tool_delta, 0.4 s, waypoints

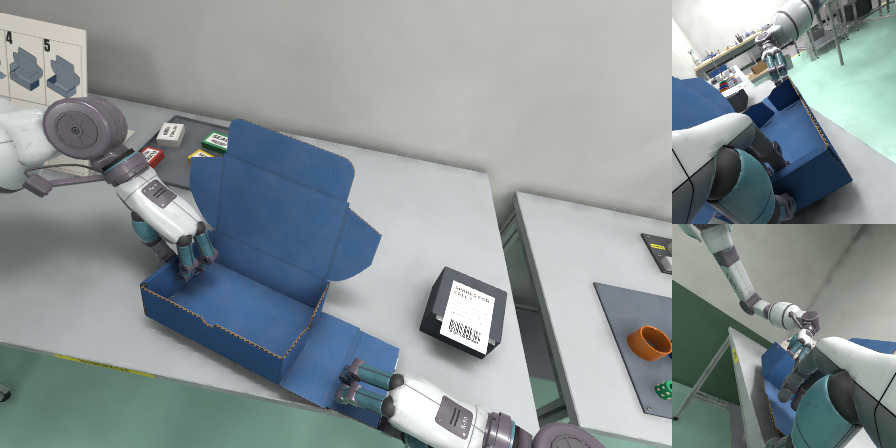R 108 555 148, -53 80 29, -70 -60 39, 45, tips 21 25 153, 29 91 155, 5 90 155. L -200 536 351, 3 99 -13, -95 7 31, 3, tips 21 -46 152, 33 -69 153, 6 -72 152. Base. Camera 599, 9 74 67, 99 -13 0

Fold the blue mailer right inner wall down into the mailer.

R500502501500500500501t500500500i500500500m500500500 L508501512501483501497t507472489i496520491m500511495 B500500499
